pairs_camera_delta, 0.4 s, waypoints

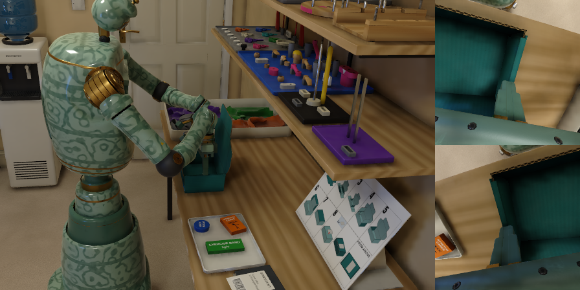R -48 104 1762, -1 97 25, -18 -25 95, 0. L -88 7 1959, -8 80 60, -17 -60 78, 0. Base. Camera 1689, 4 -90 -43

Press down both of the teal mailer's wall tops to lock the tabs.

R: position x=+5 y=-11 z=-21 rotation rx=+0.5 ry=+0.0 rz=+0.0 grip=+14 | L: position x=+1 y=-25 z=-1 rotation rx=-5.6 ry=+0.4 rz=-0.4 grip=+17 | base forward=+0 left=+0 turn_left=+0.0
